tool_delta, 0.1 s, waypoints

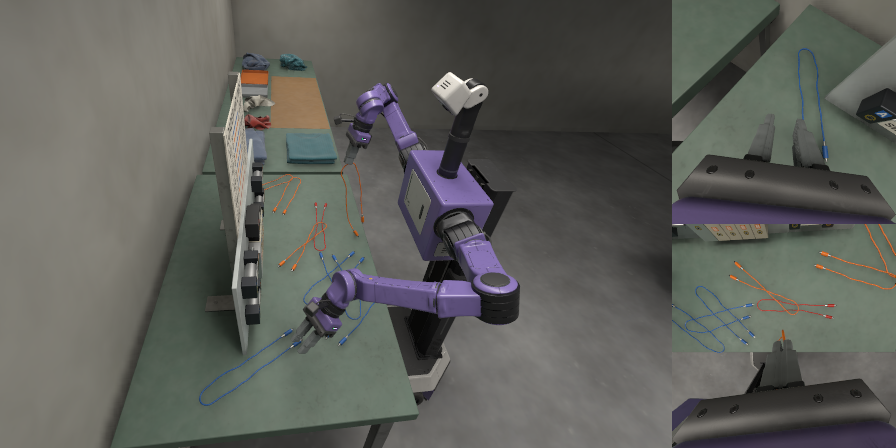R 98 619 1119, -24 97 -8, -29 1 96, 2. L -26 831 502, -54 77 -34, -53 0 85, 28. Base. Camera 954, 5 64 77, 100 -8 0

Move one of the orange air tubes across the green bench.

R484540526501502496498 L500501499500500500500 B501500500
